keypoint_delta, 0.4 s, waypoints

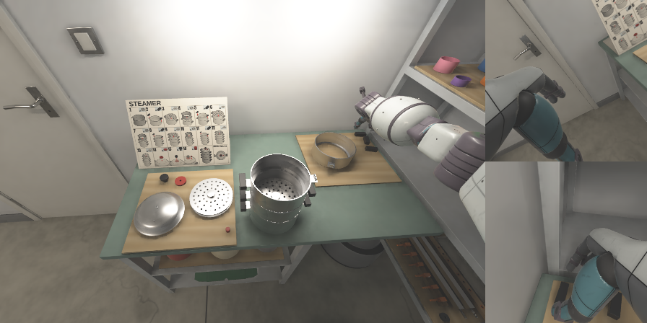R 626 606 808, 1 89 46, 100 2 -5, 42, tips 21 15 153, 22 100 155, 9 54 93. L -713 421 217, 0 100 0, 14 0 -99, 119, tips 21 14 152, 30 -130 154, 6 -130 154. Base. Head -8 47. Camera 683, 0 73 68, 100 0 0

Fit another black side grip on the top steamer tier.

R501550506507500502498499502i500500500m500500500 L500500499500499501500499501 B500500500
